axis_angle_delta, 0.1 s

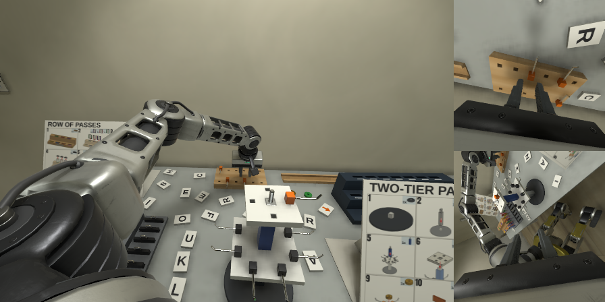R 304 -107 1132, -17 68 -71, 18 -69 -71, 36. L 562 467 830, 24 24 -94, -71 70 0, 26. Base. Head 48 29. Camera 101 68 1274, 58 65 -49, 74 -67 0

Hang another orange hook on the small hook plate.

right position: 0.0 0.0 0.0; rotation: 0.88 -0.35 -0.32 0.1
left position: 0.0 0.1 -0.5; rotation: 0.36 -0.32 -0.88 0.5
